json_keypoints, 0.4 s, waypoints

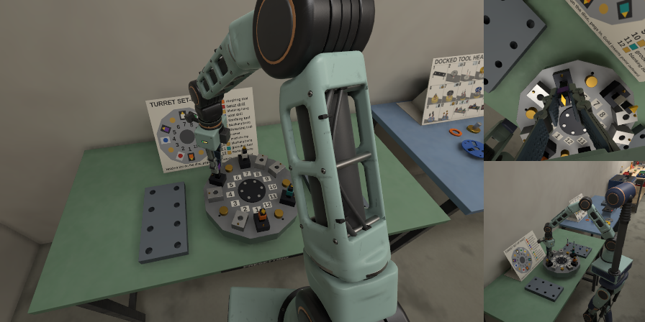R 478 240 146, 0 0 -100, 96 -29 0, 19. Base. Camera -2 138 724, 65 2 -76, 3 -100 0
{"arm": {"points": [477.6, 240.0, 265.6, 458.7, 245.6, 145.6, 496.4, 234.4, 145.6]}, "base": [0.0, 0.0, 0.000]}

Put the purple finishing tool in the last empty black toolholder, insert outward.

{"arm": {"points": [476.9, 240.0, 246.3, 463.1, 244.1, 126.3, 490.5, 235.9, 126.2]}, "base": [-0.2, 0.0, 0.000]}
